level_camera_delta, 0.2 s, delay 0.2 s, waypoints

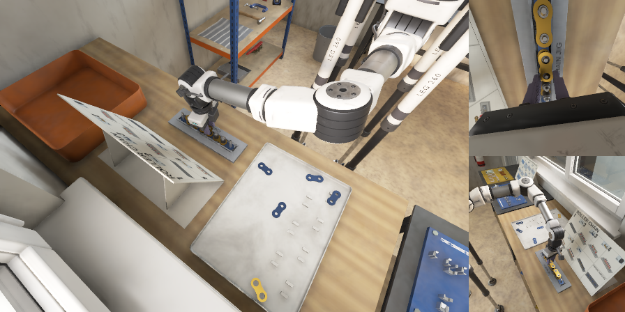R -87 615 482, 8 99 10, 40 -13 91, 25. Base. Camera 1473, 0 86 51, 100 0 0

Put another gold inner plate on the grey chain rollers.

R499503500489500508475 B500500500
